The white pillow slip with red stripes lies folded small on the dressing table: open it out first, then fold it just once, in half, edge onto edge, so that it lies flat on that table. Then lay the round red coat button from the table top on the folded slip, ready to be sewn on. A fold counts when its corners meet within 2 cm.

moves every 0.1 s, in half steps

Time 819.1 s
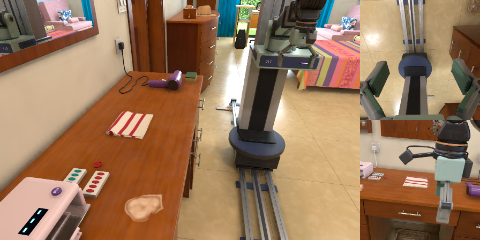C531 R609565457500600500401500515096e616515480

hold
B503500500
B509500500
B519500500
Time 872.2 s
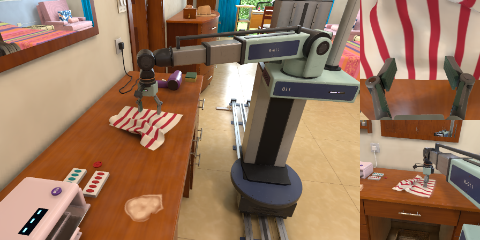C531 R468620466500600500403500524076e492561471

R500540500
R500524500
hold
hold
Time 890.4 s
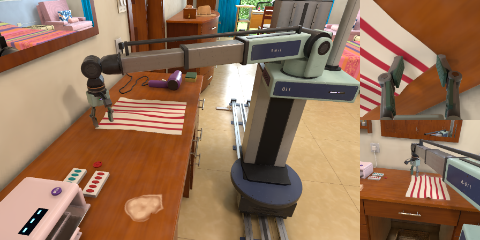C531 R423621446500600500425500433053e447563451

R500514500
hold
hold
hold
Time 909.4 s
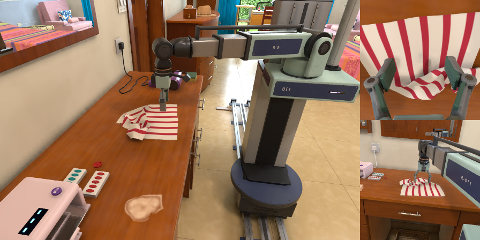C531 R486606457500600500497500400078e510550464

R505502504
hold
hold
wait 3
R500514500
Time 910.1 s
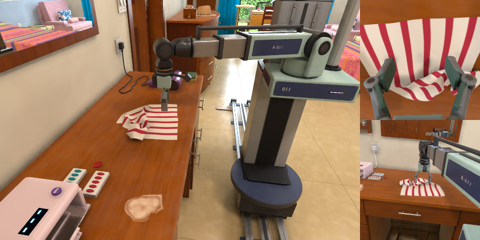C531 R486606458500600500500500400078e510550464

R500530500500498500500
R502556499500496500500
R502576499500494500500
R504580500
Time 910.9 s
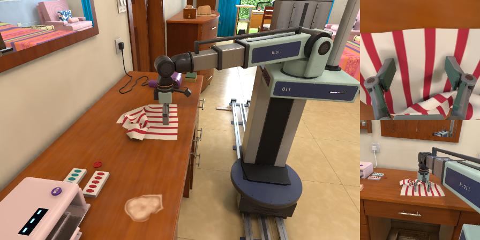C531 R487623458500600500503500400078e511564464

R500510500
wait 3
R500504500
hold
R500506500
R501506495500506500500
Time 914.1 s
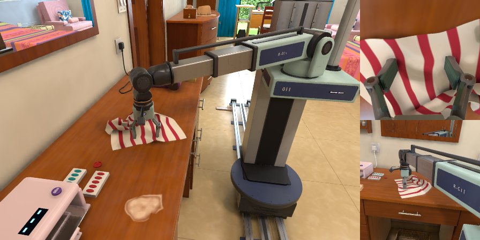C531 R468624427501600500400501493077e491565436

R450506507499552503500
R452506513501554502500
R452506517501554502500
R452506522501554502500
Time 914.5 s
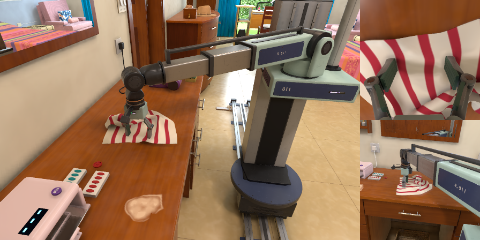C531 R461624428500600500402501521077e484565438

R455506525501554502500
R456506531501554502500
R458506535501554502500
R461506540501554502500
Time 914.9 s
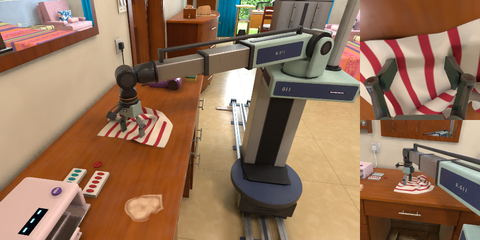C531 R455624433500600500412500548077e478565441

R463506543501552502500
R465506547501552502500
R469506549501552502500
R473506552500554500500
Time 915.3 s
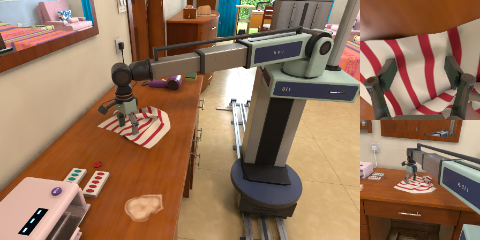C531 R449624439500600499429501570077e473565447

R476506557500554500500
R478506560502554499500
R483506561503554501500
R487506564503552501500
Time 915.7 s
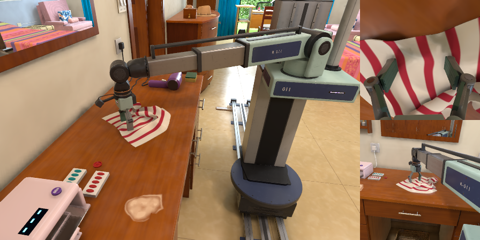C531 R446624448500600499452501588077e470566455

R492506563503552501500
R493506558503546501500
R496506547503536501500
R496506533503524501500
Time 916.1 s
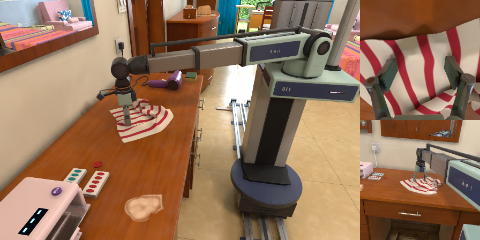C531 R445624456500600499475501597077e469565462

hold
hold
hold
R499506503502502499500
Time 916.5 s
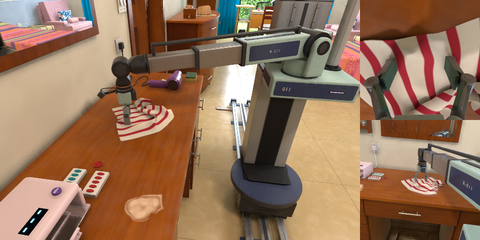C531 R445624458500600499481501598077e469565464

hold
R499506503
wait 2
R500506504
R502506515502510499500
R505506527502522499500
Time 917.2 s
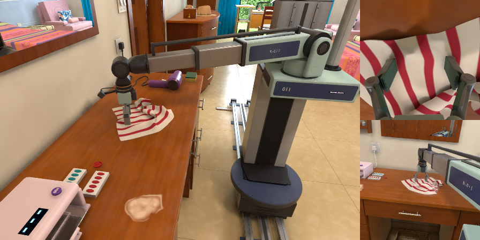C531 R445624459500600499482501598077e469565464

R509506541502536499500
R515506552503544501500
R524506555503548501500
R537506557503550501500
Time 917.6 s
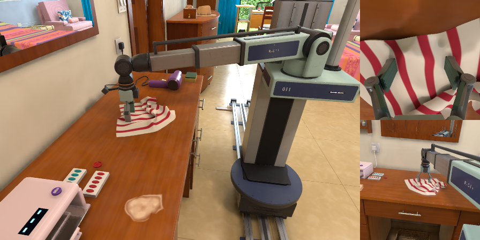C531 R447624466500600499502501600077e471565470

R555506548502550499500
R572506538502544499500
R583506525502532499500
R586506511502520499500
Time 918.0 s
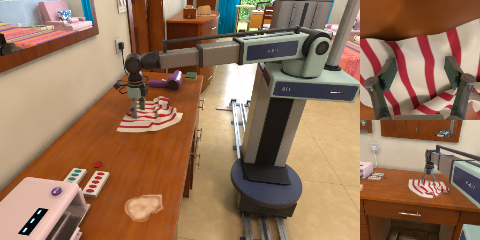C531 R456624472500600499526501596077e481565476

R584506500
R583506494502502499500
R583506490
R582506488
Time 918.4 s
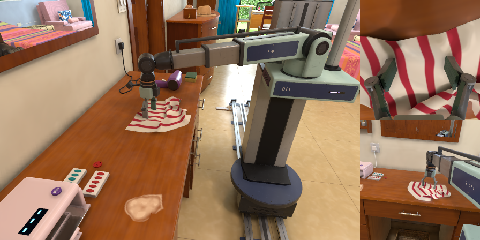C531 R469624472499600500530500595077e494565476

R582506485501498497500
R582506485501496497500
R583506487
R583506487
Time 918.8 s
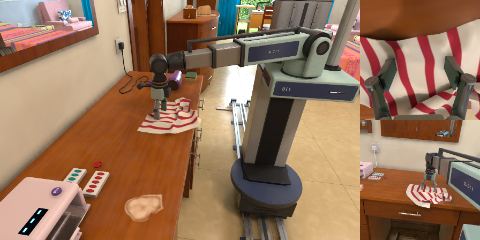C531 R481624470499600500528500596077e506565474

R583506487500496500500
R583506487
R583506487
R582506485501496497500
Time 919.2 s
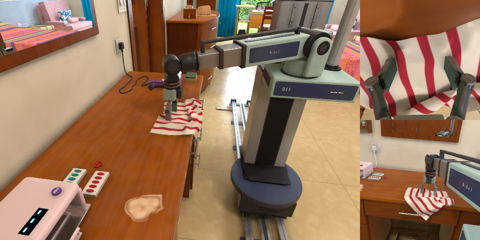C531 R494624468499600500527500596077e519565473

R581506486
R579506487
R568506489499498498500
R554506493
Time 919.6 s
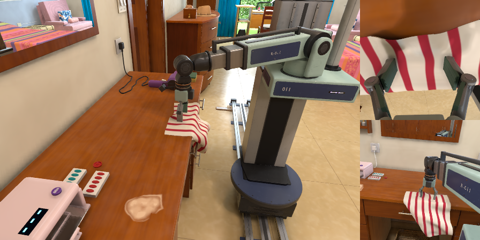C531 R506624466499600500525500597077e530565472

R534506494
hold
R508506498
hold
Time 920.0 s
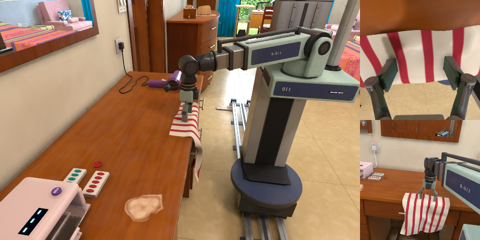C531 R510624465499600500525500597077e534565472

hold
hold
hold
hold
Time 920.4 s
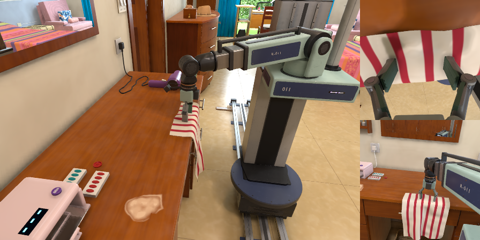C531 R510624465500600500525501597077e534565472

hold
hold
hold
hold
